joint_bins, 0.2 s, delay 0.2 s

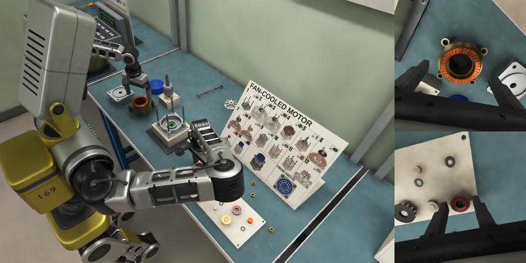R joints 103 41 -117 110 -87 69 -114, 409 -164 34, 0 0 -100, -1 100 0, 44. L joints 119 61 -124 110 100 -78 68, 411 288 104, 0 0 -100, -40 92 0, 110. Torso joints 429. Base. Camera 23 -614 863, 43 53 -73, 77 -64 0

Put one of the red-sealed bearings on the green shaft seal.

128 128 128 127 128 128 127 60 128 128 128 128 128 128 128 255 128 128 128 128
